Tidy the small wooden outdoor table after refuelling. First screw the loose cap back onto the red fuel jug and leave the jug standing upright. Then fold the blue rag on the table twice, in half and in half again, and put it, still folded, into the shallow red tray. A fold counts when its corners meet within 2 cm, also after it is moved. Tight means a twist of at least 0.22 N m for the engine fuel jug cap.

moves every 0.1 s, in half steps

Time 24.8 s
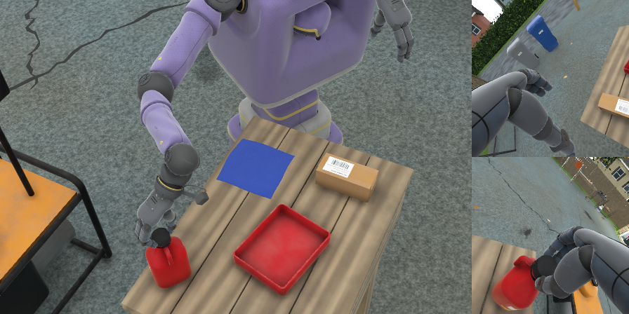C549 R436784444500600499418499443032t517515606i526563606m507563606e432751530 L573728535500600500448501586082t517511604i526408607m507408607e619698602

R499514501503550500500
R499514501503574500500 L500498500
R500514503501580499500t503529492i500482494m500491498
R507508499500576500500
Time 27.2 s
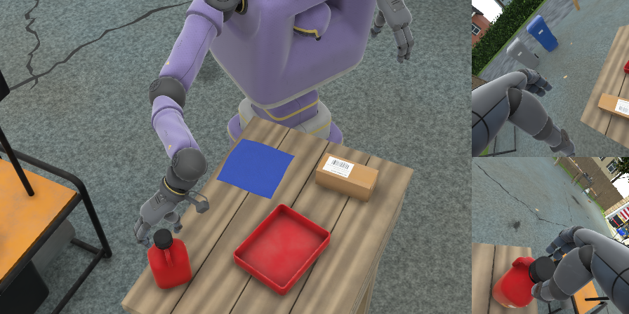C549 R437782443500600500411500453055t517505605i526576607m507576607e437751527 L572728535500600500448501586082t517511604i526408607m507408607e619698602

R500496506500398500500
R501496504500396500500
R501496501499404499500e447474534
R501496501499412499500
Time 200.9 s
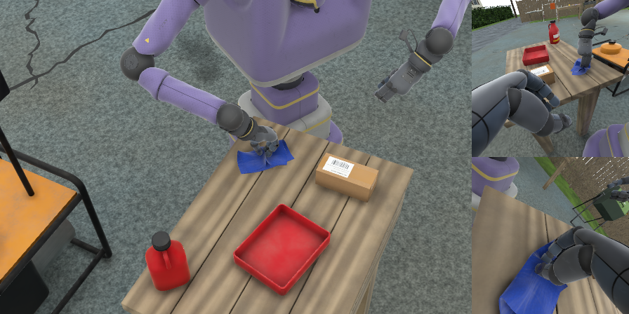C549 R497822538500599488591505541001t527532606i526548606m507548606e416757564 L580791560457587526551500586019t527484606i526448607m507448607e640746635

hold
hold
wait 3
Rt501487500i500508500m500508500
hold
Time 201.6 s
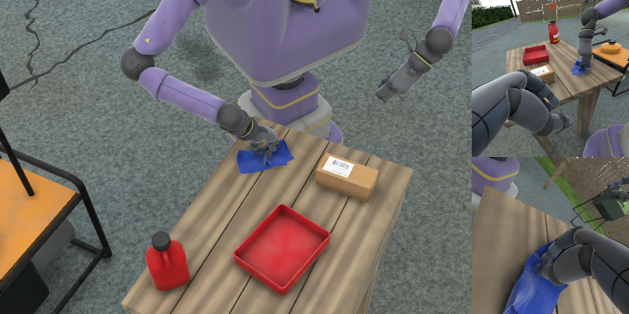C549 R497822538500599488591505541001t527531605i526548606m507548606e416757564 L580791560457587526551500586019t527484606i526448607m507448607e640746635

Rt501486500i500508500m500508500
Rt500486500i500510501m500510501
Ri500511502m500511502
Ri500511502m500511502
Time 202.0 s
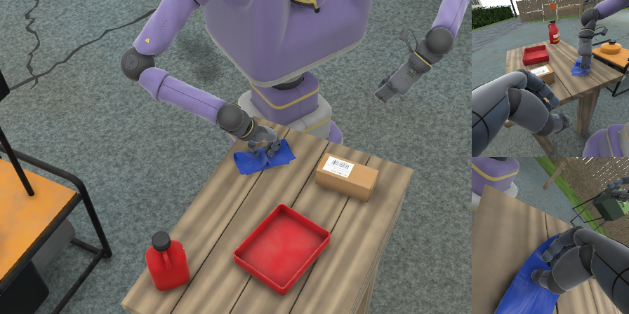C549 R497823538500599488591505541022t527518605i526556605m507556605e416757564 L580791560457587526551500586019t527484606i526448607m507448607e640746635

Ri500510502
hold
Ri500506501m500506501
hold
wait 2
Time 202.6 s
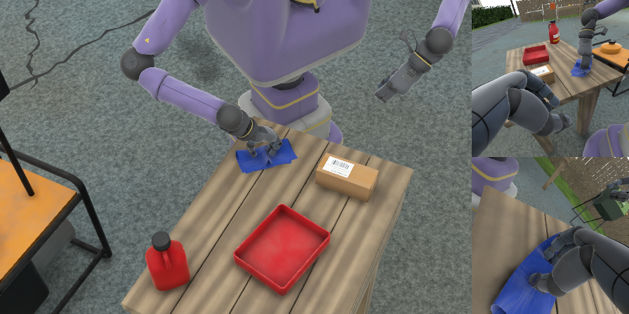C549 R497823538501599488591504541032t527514605i526562605m507562605e416757564 L580791560457587526551500586019t527484606i526448607m507448607e640746635

R498506504501500499500
R497506505503500495500
hold
R498506504
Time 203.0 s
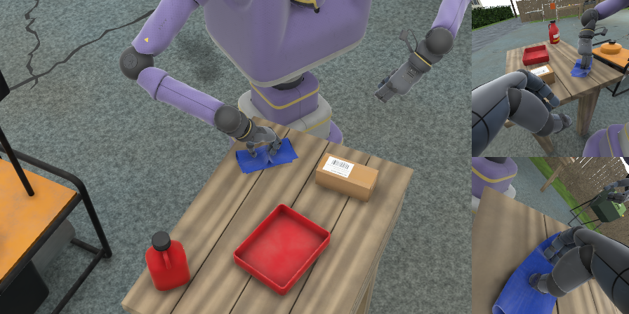C549 R497823538504599490591501541034t526514605i526563606m507563606e415757565 L580791560457587526551500586019t527484606i526448607m507448607e640746635

hold
hold
Rt501491501i500511501m500511501
hold
hold
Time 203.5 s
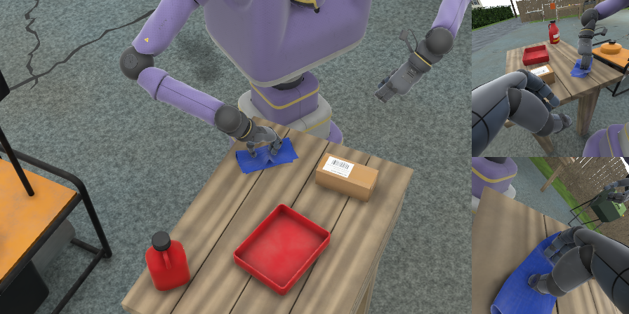C549 R497822538504599490591501541042t527511606i526568606m507568606e415757565 L580791560457587526551500586019t527484606i526448607m507448607e640746635

Rt501494500
hold
hold
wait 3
R498492504
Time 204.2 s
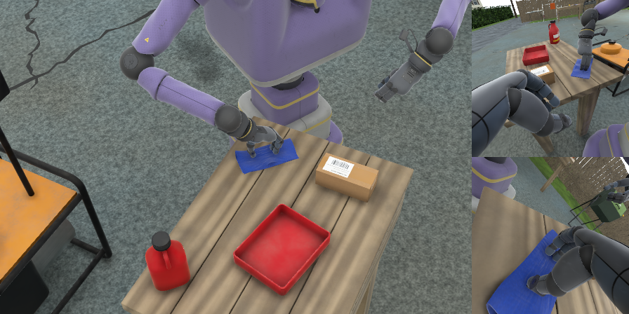C549 R497822538504599490591501541046t527509606i526571606m507571606e416757565 L580791560457587526551500586019t527484606i526448607m507448607e640746635

R498476507
R502468511500508500500
R502472517500516500500
R500480518500516500500
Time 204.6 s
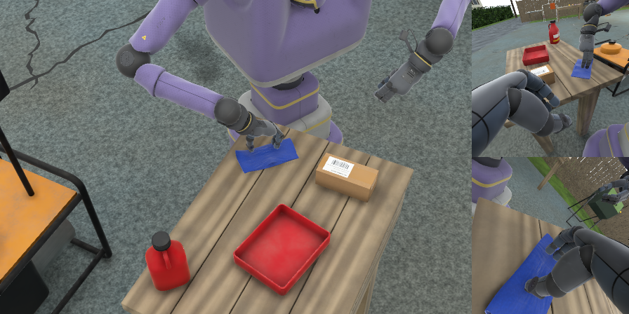C549 R497818540502599490593501536053t528505606i526574607m507574607e413754565 L580791559457587526551500586019t527484606i526448607m507448607e640746635

R499488514500510500500
hold
R500498503500502500500
hold
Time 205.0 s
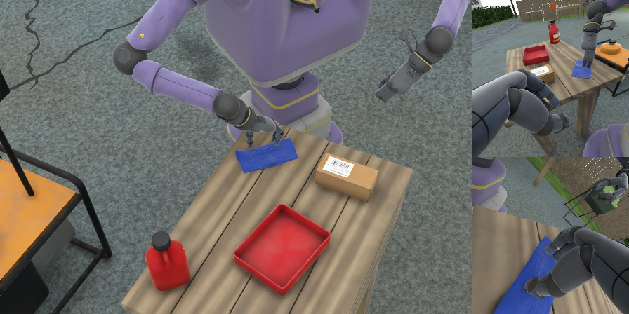C549 R497816542502599490595501531053t528505606i526574607m507574607e412753566 L580791560457587526551500586019t527484606i526448607m507448607e640746635

hold
hold
R500498503499502501500
hold
hold
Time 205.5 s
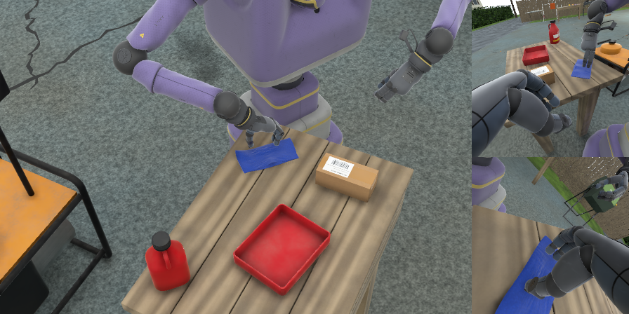C549 R497816542501599489595502530053t528505606i526574607m507574607e412753566 L580791560457587526551500586019t527484606i526448607m507448607e640746635

hold
Rt500509500i500492500m500492500
hold
hold
hold
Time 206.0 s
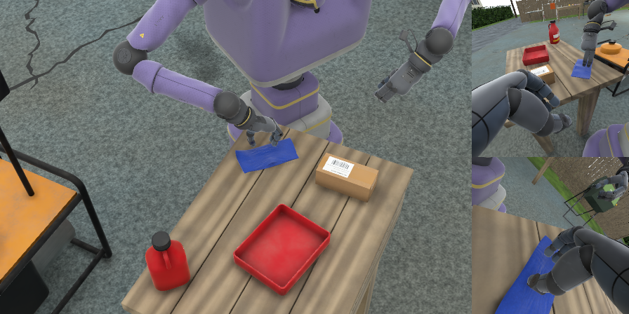C549 R497816542501599489595502530039t528513606i526567607m507567607e412753566 L580791560457587526551500586019t527484606i526448607m507448607e640746635

hold
hold
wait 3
R500506503
R500522503
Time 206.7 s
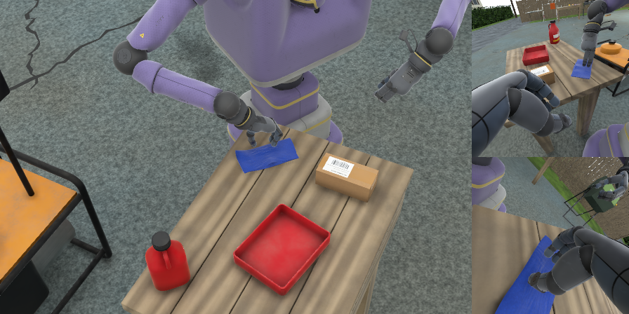C549 R497817542501599489595502530037t528514606i526566607m507566607e412754566 L580791560457587526551500586019t527484606i526448607m507448607e640746635

R500530503
R500528503
R500520503
R500512503
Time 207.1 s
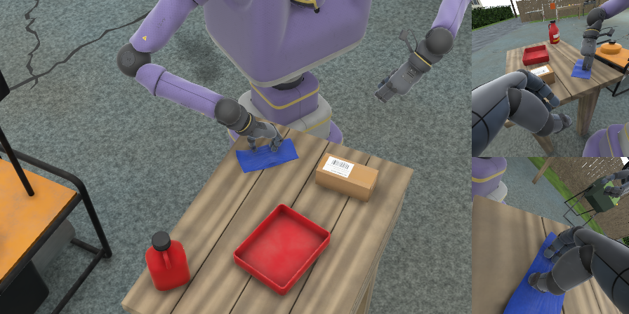C549 R498822542502599489595501530036t528514606i526565606m507565606e413757567 L580791560457587526551500586019t527484606i526448607m507448607e640746635

R499512501
R496510501
R496508501
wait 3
Rt499511500i500492501m500492501
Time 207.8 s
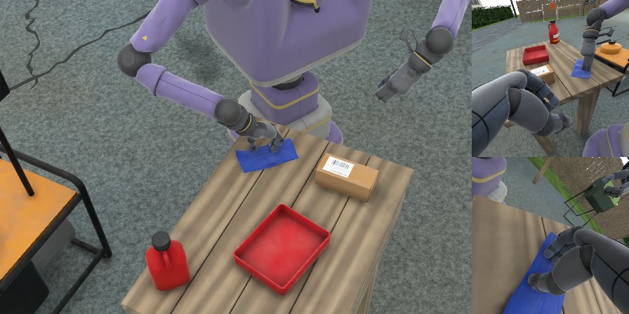C549 R498822542502599490595501530036t528513606i526565606m507565606e413757567 L580791560457587526551500586019t527484606i526448607m507448607e640746635

hold
Rt499511500i500492500m500492500
R494508502i500493500m500493500
hold
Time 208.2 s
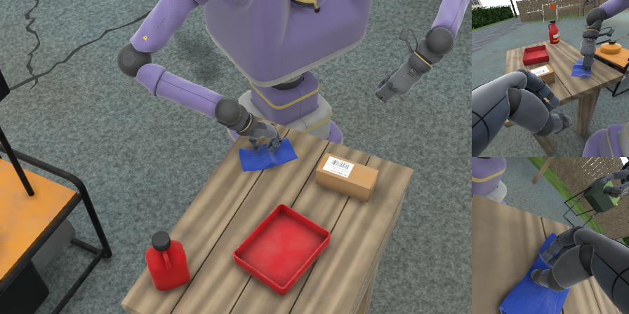C549 R498822542502599489595502530020t527521606i526557607m507557607e413757567 L580791560457587526551500586019t527484606i526448607m507448607e640746635

hold
hold
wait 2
Rt500518497i500489497m500489497
Rt500519496
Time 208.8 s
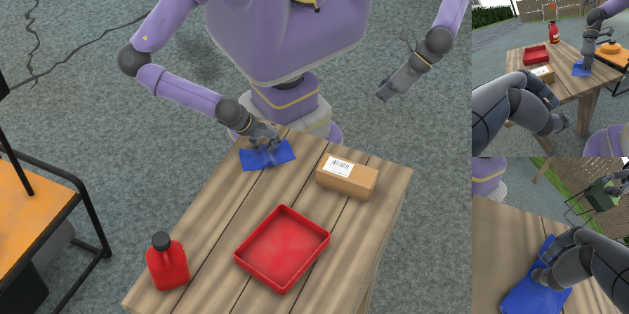C549 R498822542501599489595502530014t527523606i526552606m507552606e413757567 L580791560457587526551500586019t527484606i526448607m507448607e640746635

Rt500518496
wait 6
R498504504
R500500503
R500494503
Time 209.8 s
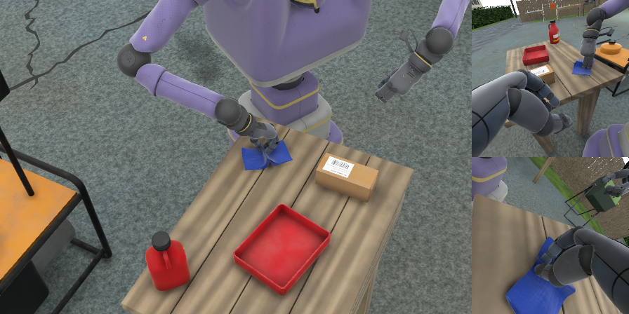C549 R497822542501599489595502530002t527530606i526548606m507548606e413757567 L580791560457587526551500586019t527484606i526448607m507448607e640746635

R498488504
R498480504
R500474503
R500466503
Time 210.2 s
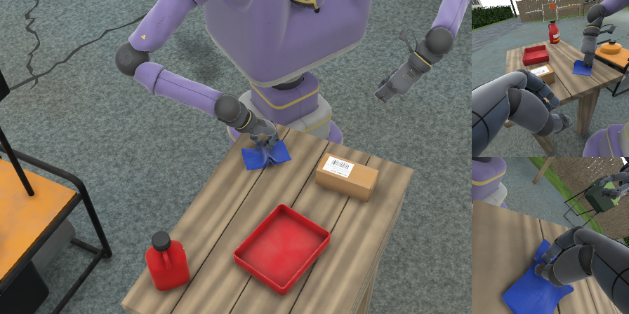C549 R497819542501599489595502530001t527531605i526548606m507548606e412755566 L580791560457587526551500586019t527484606i526448607m507448607e640746635

R500462503
R500466503
R500470503
R500478500
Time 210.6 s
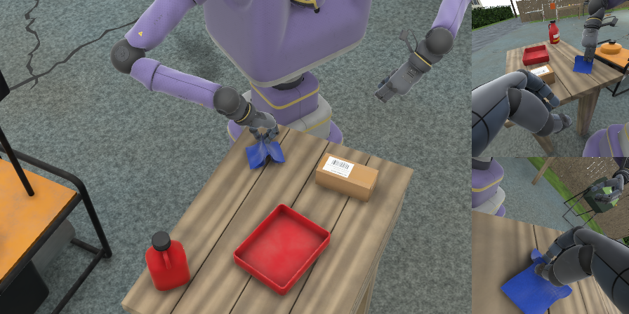C549 R497812542501599489595502530001t527531605i526548606m507548606e410751565 L580791560457587526551500586019t527484606i526448607m507448607e640746635

R500486500
R500492503
R500496503
hold
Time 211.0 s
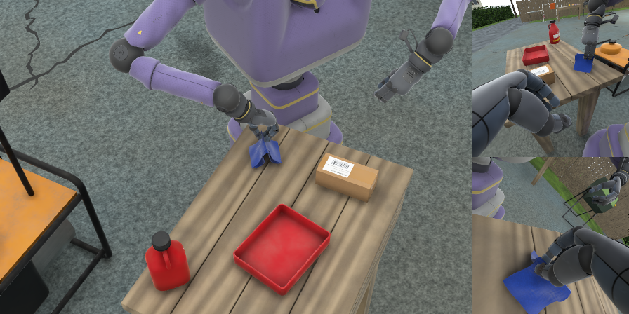C549 R497810542501599489595502530001t527531605i526548606m507548606e410750564 L580791560457587526551500586019t527484606i526448607m507448607e640746635

hold
R500488503498500510500
R499480501497500521500
R494474500497500527500
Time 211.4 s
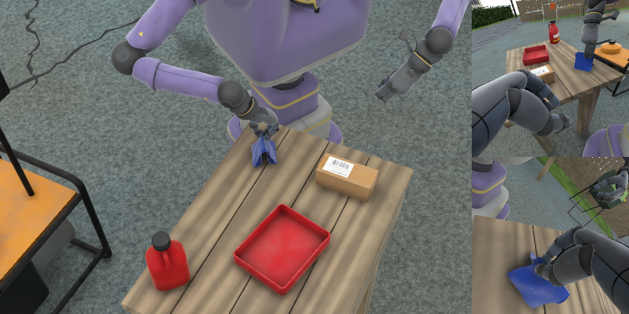C549 R497808542491599488595512530001t527531605i526548606m507548606e412750562 L580791560457587526551500586019t527484606i526448607m507448607e640746635

R487474498497502527500
R482476495496502525500
R480480496497500521500
R487486498498500513500
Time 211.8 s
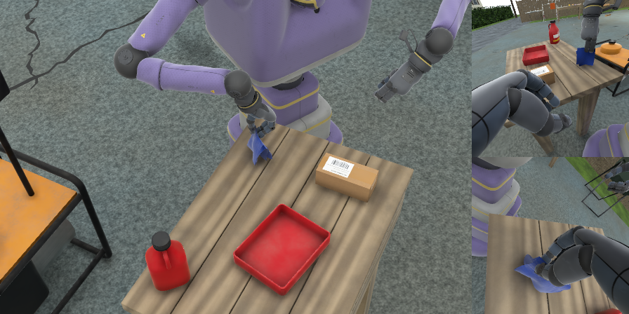C549 R493803540474596486591529529001t527531605i526548606m507548606e414750558 L580791560457587526551500586019t527484606i526448607m507448607e640746635

hold
hold
hold
hold
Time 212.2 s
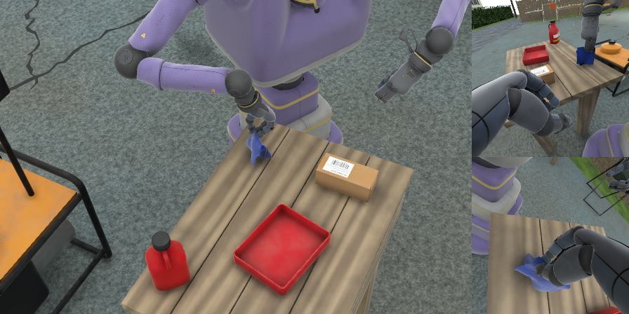C549 R493803540473595486591530529001t527531605i526548606m507548606e414749558 L580791560457587526551500586019t527484606i526448607m507448607e640746635

hold
hold
hold
hold
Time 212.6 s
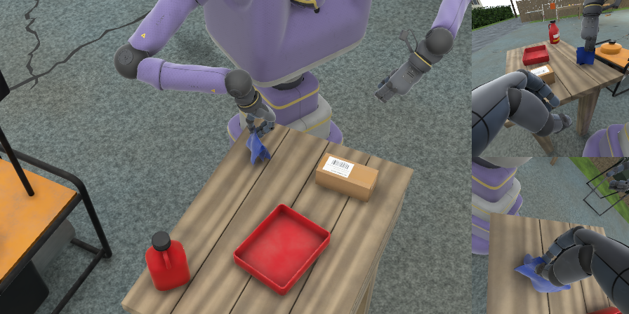C549 R493803540474595486591530529001t527531605i526548606m507548606e414750558 L580791560457587526551500586019t527484606i526448607m507448607e640746635

hold
hold
hold
hold
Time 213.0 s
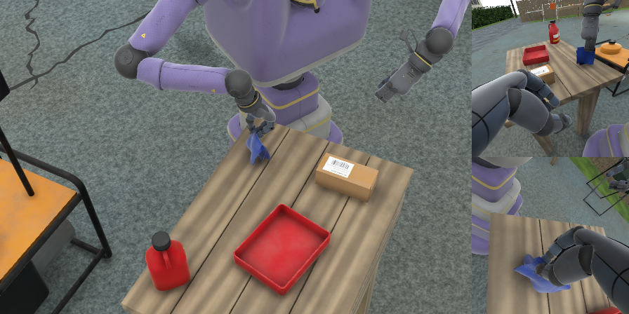C549 R493803540474595486591530529001t527531605i526548606m507548606e414750558 L580791560457587526551500586019t527484606i526448607m507448607e640746635

hold
hold
hold
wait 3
R503500503
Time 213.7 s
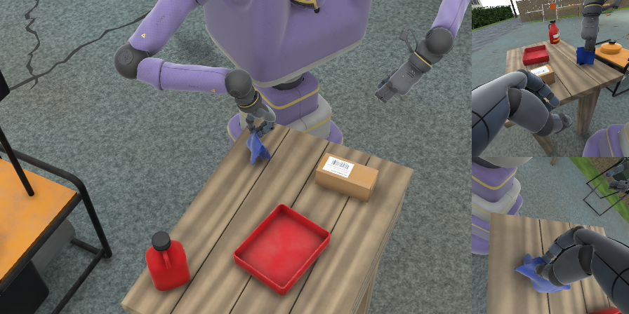C549 R493803540474595486591530529001t527531605i526548606m507548606e414750558 L580791560457587526551500586019t527484606i526448607m507448607e640746635

R514510506500500503500
R528520513498500507500
R544520517497500511500
R558518520495500512500
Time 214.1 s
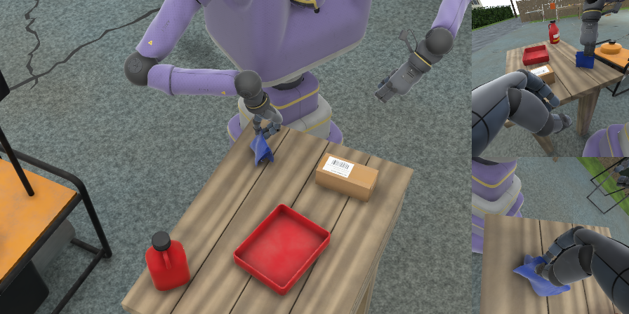C549 R498807542469594485590534528001t527531605i526548606m507548606e422758557 L580791560457587526551500586019t527484606i526448607m507448607e640746635

R568516522495500515500
R569514524495500515500
R569516524495500515500
R567524524495500515500
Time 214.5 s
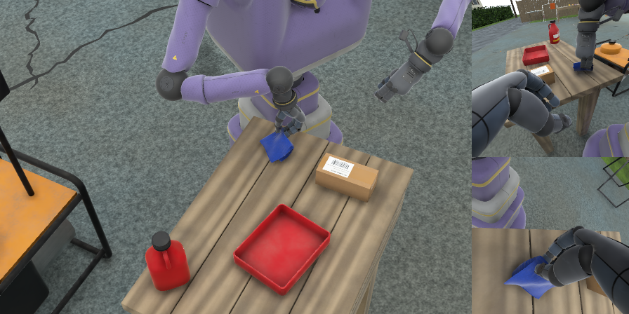C549 R513811546458589481585545527001t527531605i526548606m507548606e441770555 L580791560457587526551500586019t527484606i526448607m507448607e640746635

R561530523495500510500
R553532520498500504500
R540530515
R529524512
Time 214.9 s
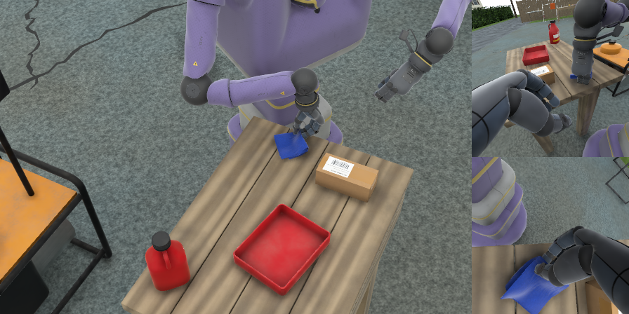C549 R525818550453586480582550526001t527531605i526548606m507548606e455775557 L580791560457587526551500586019t527484606i526448607m507448607e640746635

R514512506
R503502503
hold
R499498501
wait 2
R499498501
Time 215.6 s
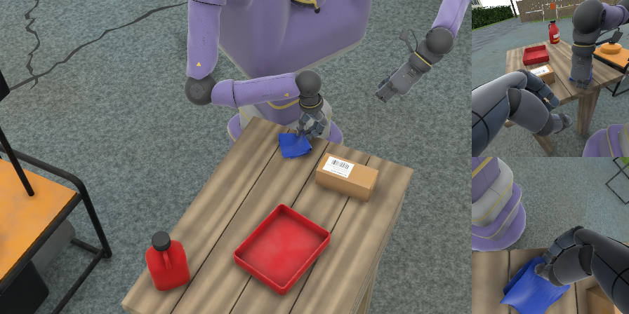C549 R527820551454586480583550526001t527531605i526548606m507548606e456776557 L580791560457587526551500586019t527484606i526448607m507448607e640746636

R497498500
hold
hold
hold
R509498508500494503500
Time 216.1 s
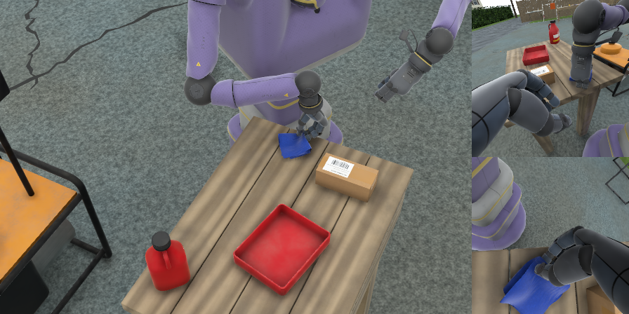C549 R526820551454586480583550526001t527531605i526548606m507548606e456776557 L580791560457587526551500586019t527484606i526448607m507448607e640746635

R519498512500490503500
R527498516500486506500
R530500519501484510500
R530504519498486513500
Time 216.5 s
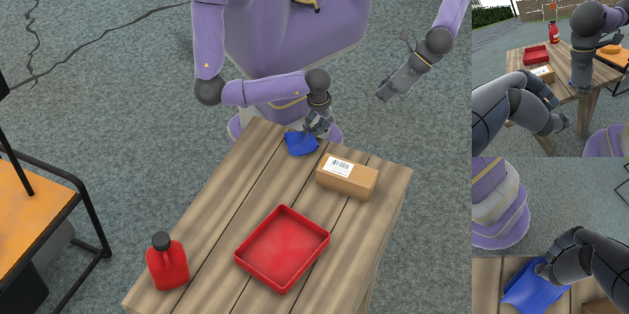C549 R532821554452584476577554534001t527531605i526548606m507548606e464777557 L580791560457587526551500586019t527484606i526448607m507448607e640746635

R526504517496486514500
R519502512495490512500
R514502509497494508500
hold
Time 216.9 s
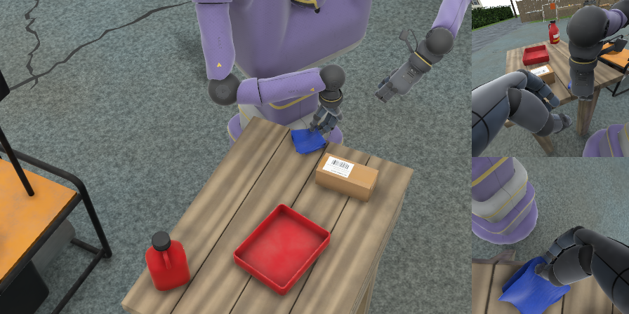C549 R537822556447579470569561538001t527531605i526548606m507548606e473777557 L580791560457587526551500586019t527484606i526448607m507448607e640746635

hold
R497498503500500500500
hold
R499498501
hold
Rt500486500i500508500m500508500
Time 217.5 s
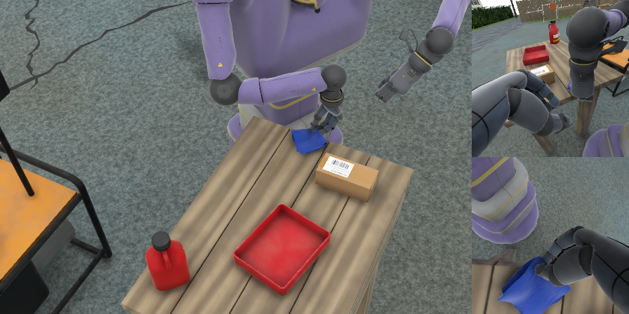C549 R537822556446579470569562538001t527531605i526548606m507548606e473777557 L580791560457587526551500586019t527484606i526448607m507448607e640746636

hold
Ri500508500m500508500
Ri500510501m500510501
Ri500509501m500509501
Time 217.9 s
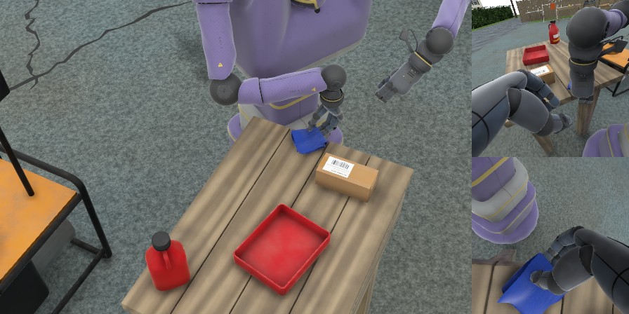C549 R537822556446579470569562538025t527518605i526558606m507558606e473777557 L580791560457587526551500586019t527484606i526448607m507448607e640746636

hold
hold
hold
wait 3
R505492506501500499500
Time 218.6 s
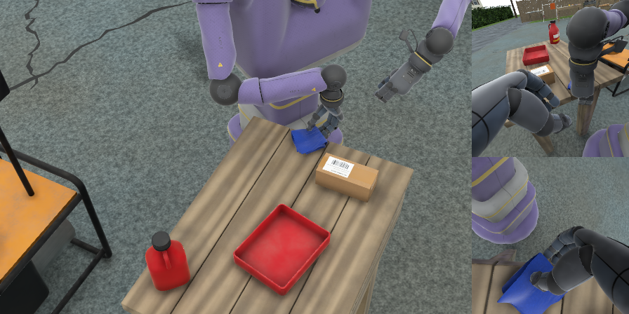C549 R537822556446579470569562539031t527517605i526563607m507563607e473777557 L580791560457587526551500586019t527484606i526448607m507448607e640746635

R511482509503500497500
R504470507506504495500
R490462504510508491500
R464458492518510487500
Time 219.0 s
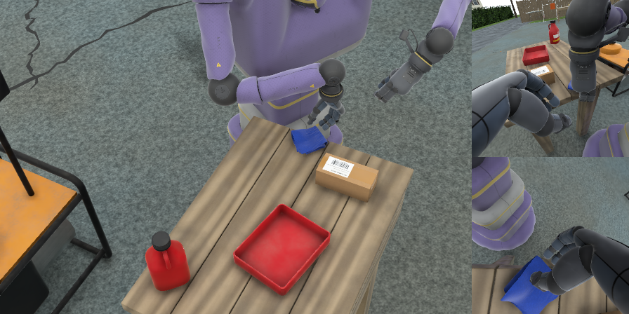C549 R537815557450583477573555540031t527517605i526563607m507563607e472777557 L580791560457587526551500586019t527484606i526448607m507448607e640746635

R439458485521510484500
R425474479519510483500e408494502
R424492474518510487500e410490508
R440508478513506491500
